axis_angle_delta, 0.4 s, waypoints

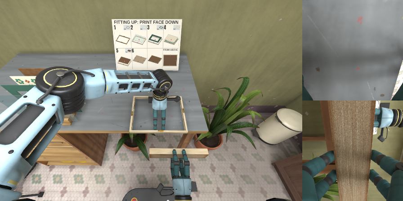R 282 -111 869, 100 -1 0, 0 0 100, 47, tips 18 -32 131, 19 32 131, -19 32 131, -19 -31 131. L 486 -39 875, 0 0 -100, -100 0 0, 112, tips 19 90 116, 19 -87 118, -19 -87 118, -19 90 116. Base. Head 0 51. Camera 129 -1 1429, 62 0 -78, 0 -100 0

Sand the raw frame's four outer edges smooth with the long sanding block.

right position: 0.0 0.0 0.0; gripper: 3.2; thumb: 0.0 2.2 -0.6; index: 0.1 -3.4 -1.1; middle: 0.1 -3.4 -1.2; ring: 0.1 3.5 -1.4
left position: 0.0 0.0 0.0; rotation: 0.00 0.00 1.00 38.7; thumb: 0.0 2.4 -3.3; index: 0.0 -3.1 -4.7; middle: 0.0 -3.1 -4.7; ring: 0.0 2.7 -4.2
base: 0.0 0.0 0.0
head: -0.2 -0.1
